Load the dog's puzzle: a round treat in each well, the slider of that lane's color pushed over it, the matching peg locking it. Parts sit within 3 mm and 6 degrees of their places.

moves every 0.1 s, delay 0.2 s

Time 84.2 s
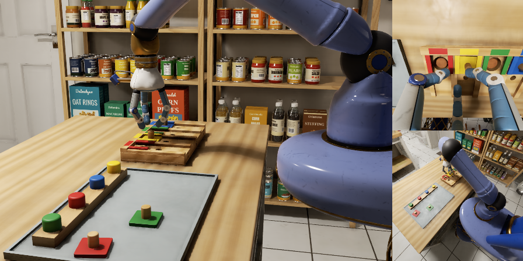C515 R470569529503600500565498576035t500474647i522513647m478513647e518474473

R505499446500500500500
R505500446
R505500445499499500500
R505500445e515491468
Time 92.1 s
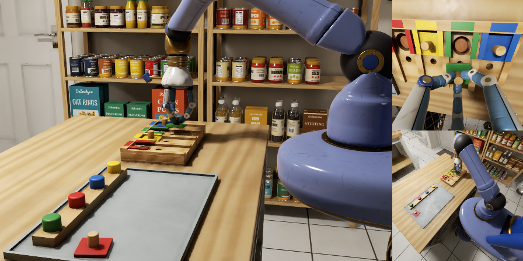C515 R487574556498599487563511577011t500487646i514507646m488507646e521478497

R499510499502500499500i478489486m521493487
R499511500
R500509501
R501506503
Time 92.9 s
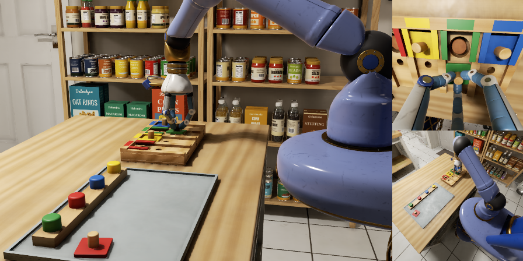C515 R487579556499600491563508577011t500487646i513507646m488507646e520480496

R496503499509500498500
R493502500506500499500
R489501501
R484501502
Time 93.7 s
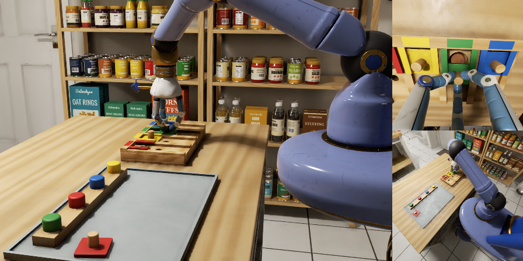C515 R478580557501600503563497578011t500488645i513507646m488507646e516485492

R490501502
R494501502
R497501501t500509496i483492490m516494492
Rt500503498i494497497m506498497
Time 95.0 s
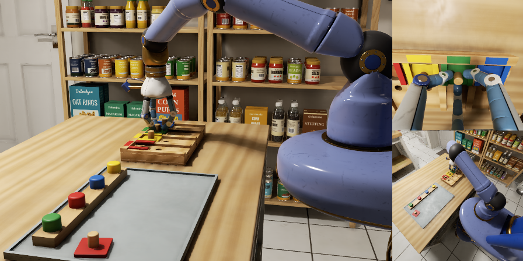C515 R473580558501600503563498578025t500481645i519511647m482511646e515488494

R500498500
R500490499t500494502
R500481497t500492502i503502500m497502500e501492493
R499476485t500496500
R498477471t500499500m497502500
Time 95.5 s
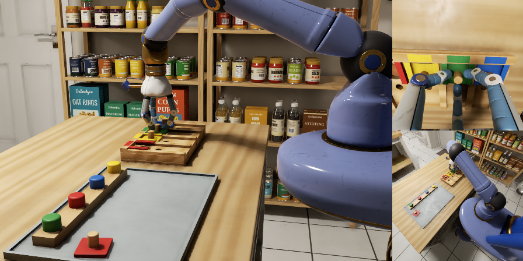C515 R473577558501600502563498578029t500476647i519511647m481511647e515486492

R497484458500499499500
R496492451500498499500
R495497447i501500500
R495499447499499500500
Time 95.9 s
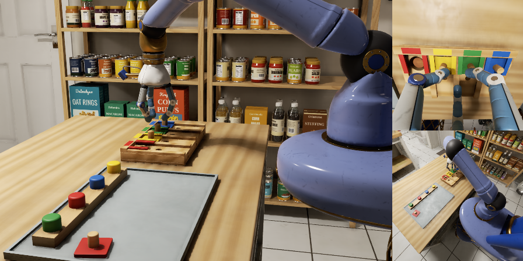C515 R472569544501600503562497578035t500474647i522513647m478513647e517477479

R495500447499498500500
R495501448
R495500447499499499500
R496500447499499499500e508494468
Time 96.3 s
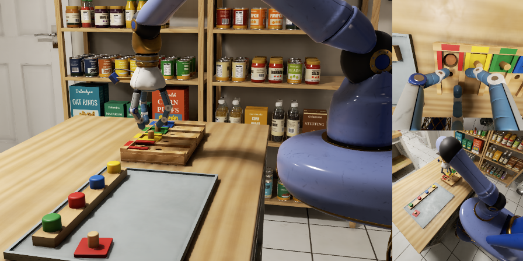C515 R470569521500600503560498580036t500474647i523513647m478513647e520470464

R496500447499498500500e509495468
R495499447
R495499448499499500500
R495500448499499499500
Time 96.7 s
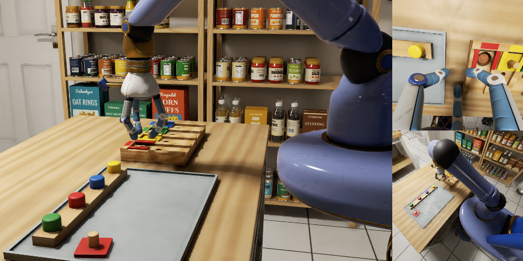C515 R468569498500600502559498581036t500474647i523513647m478513647e524468451

R495501448500498499500
R496500448500498500500
R496499447
R496499447499499500500
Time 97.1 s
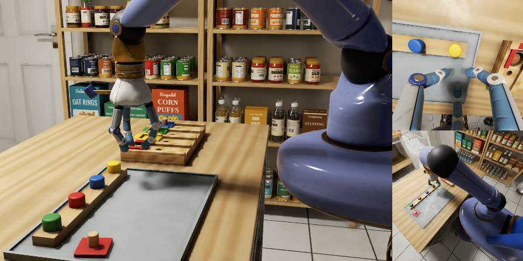C515 R466569476501600502557498582036t500474647i523513647m478513647e529467440

R495500448499498500500
R496500449499498500500
R496500448e507508477
R496500447499499500500e507510477
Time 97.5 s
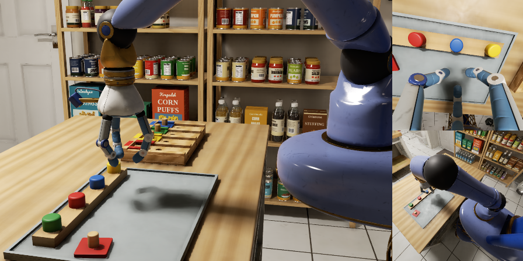C515 R464569453500600501555499583036t500474647i523513647m478513647e533468431

R495500447499498500500
R495500448
R496502450499499500500
R496503454499498500500
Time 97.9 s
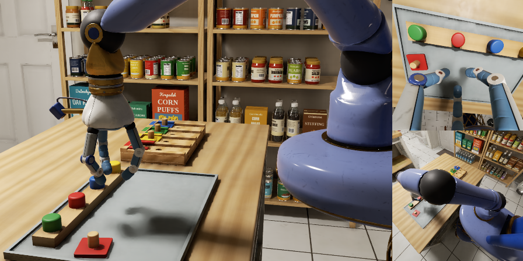C515 R463569430501600501553499585036t500474647i523513647m478513647e536473421

R496505462
R498507470
R498507477
R499507483499499501500
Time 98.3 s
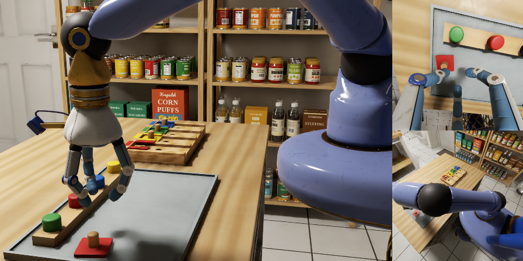C515 R461571412501600501552499585036t500474647i523513647m478513647e535479416

R499504491
hold
R500500500500500500500
hold
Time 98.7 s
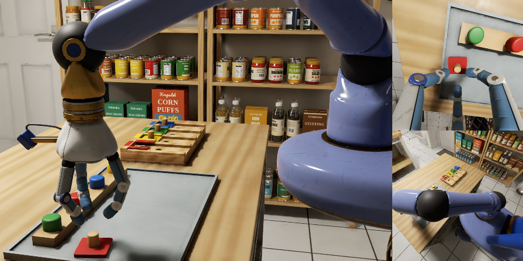C515 R461573406500600500551500586036t500474647i523513647m478513647e535481415

hold
hold
R500511501
R500523501500501500500
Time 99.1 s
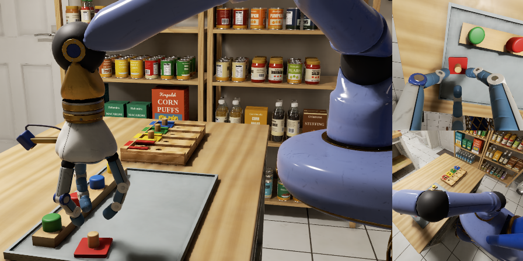C515 R461573406500600500551500586036t500474647i523513647m478513647e535481415

R500526501
R500521501t500504500i497499500m502499500
R501512501t500506500i495498500m504498500
R501505500t500506500
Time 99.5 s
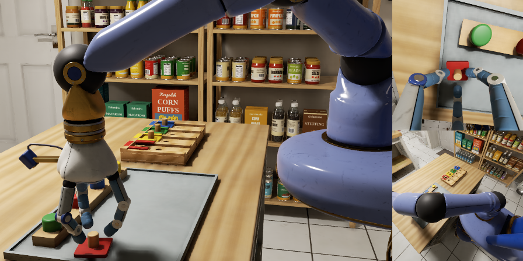C515 R461583406501600500552500585035t500475647i522513647m478513647e533486414

Rt500506500i495497500m504497500
R500500500t500506500i496497500m504497500
Rt500506500i496497500m504497500
Rt500506500i495497500m505498500
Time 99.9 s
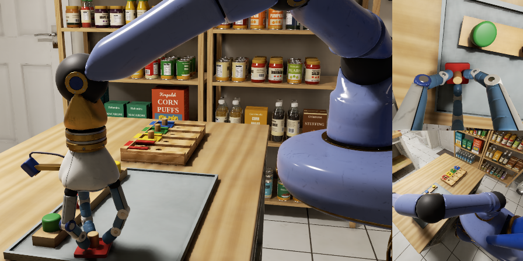C515 R461584406500600500552500586021t500483647i517510647m482510647e533486413

Rt500505500i495497500m505498500
R500499500t500502499i499499499m501500499
R500494500t500507496i491495495m508495495
R501488500t500513493i484491490m516491491
